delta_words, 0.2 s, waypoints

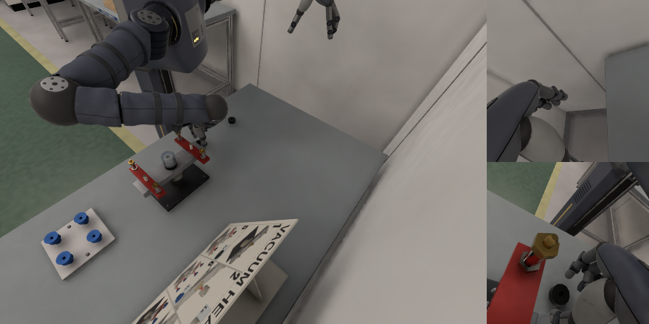R -136 559 534, 0 100 -1, -58 1 82, 30, tips 15 15 125, 16 77 125, 6 43 74, -10 40 66, -22 39 59. L 209 274 717, 0 100 0, -97 0 23, 96, tips 15 12 123, 21 -106 124, 4 -106 125, -13 -107 122, -28 -104 102. Base. Camera 587, 2 78 62, 100 -3 0

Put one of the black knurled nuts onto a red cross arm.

R left 1 down 10 away 1 open 1t500500500i500500500m500500500r500500500l500500499 L right 0 B500500500
